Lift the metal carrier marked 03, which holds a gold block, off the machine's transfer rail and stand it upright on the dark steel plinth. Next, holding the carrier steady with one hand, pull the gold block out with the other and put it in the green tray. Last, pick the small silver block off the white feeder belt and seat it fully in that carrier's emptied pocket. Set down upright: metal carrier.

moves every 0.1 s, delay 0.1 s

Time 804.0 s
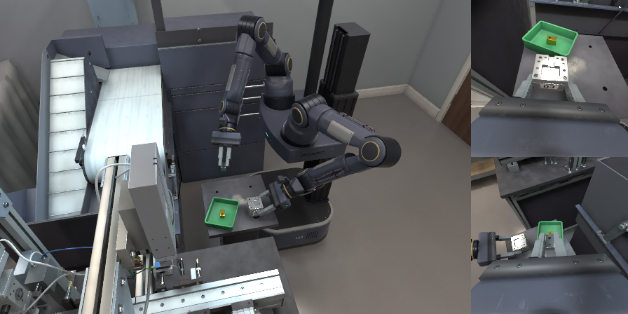C542 R490702458491560421401500511017e516604546 L520744443418556487484500599060e608650421

R548524476500488500500
R546523477500488500500
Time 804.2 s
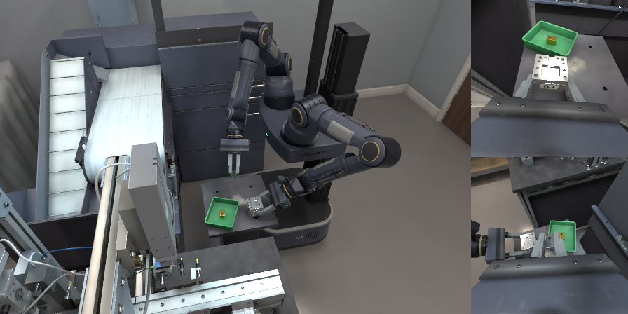C542 R500708453498560420400500503017e519607540 L520744443418556487484500599060e608650421

R545524477500488500500
R534525481499491500500
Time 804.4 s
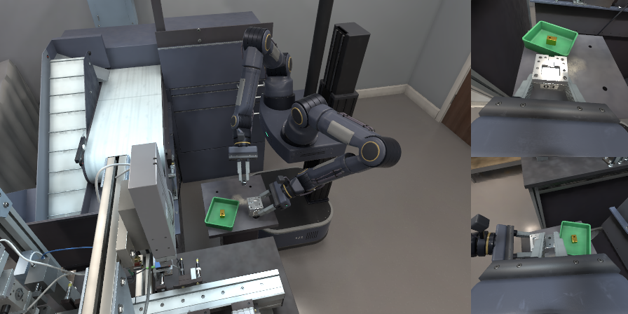C542 R509713448505561421400500494017e521611535 L520744443418556487484500599060e608650421

R524527485499494500500
R512527489
